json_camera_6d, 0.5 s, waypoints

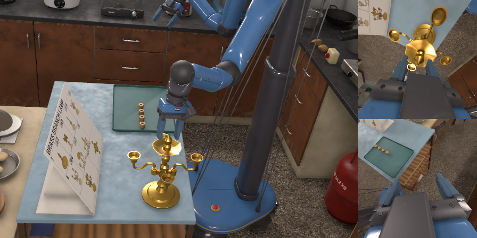R -86 -503 2241, -58 81 -11, -74 -45 50, 94. L -35 51 1422, -21 87 45, 92 2 39, 50. Base. Camera 1126, 12 -82 -56
{"right": {"position": [-0.086, -0.503, 2.241], "rotation": [-0.358, -0.371, -0.857, -0.735, -0.454, 0.504], "gripper": 0.094}, "left": {"position": [-0.035, 0.051, 1.422], "rotation": [-0.333, -0.497, 0.801, 0.920, 0.016, 0.392], "gripper": 0.050}, "base": [0.000, 0.000, 0.000]}

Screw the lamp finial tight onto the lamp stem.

{"right": {"position": [-0.085, -0.503, 2.242], "rotation": [-0.362, -0.368, -0.856, -0.734, -0.454, 0.505], "gripper": 0.094}, "left": {"position": [-0.053, -0.023, 1.478], "rotation": [-0.619, -0.575, 0.535, 0.673, -0.037, 0.739], "gripper": 0.094}, "base": [0.000, 0.000, 0.000]}
